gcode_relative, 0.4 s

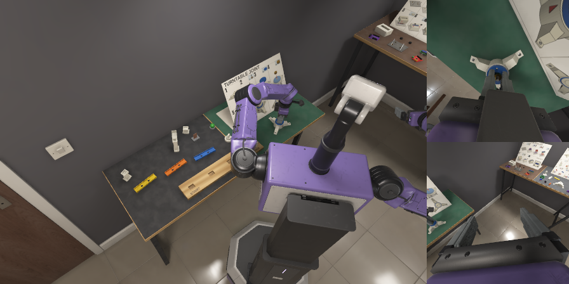R 401 -393 405, 87 -5 -50, 5 -98 19, 94. L 583 71 49, 0 0 -100, 100 0 0, 16. Base. Camera -487 266 1233, 58 10 -81, 17 -99 0

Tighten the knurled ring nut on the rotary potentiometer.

T2 G91 G1 X-0.5 Y-0.1 Z-0.1 A0.0 B0.0 C-22.3 S0.2
